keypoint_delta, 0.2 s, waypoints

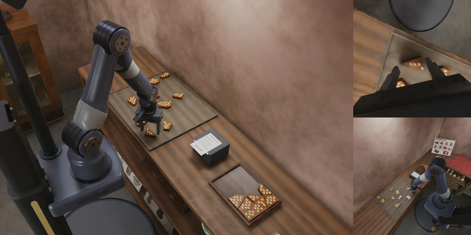R -121 1083 1039, 0 100 0, -97 0 26, 67. Base. Camera 1130, 0 69 72, 100 0 0

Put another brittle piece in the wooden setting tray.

R499504500 B500500500
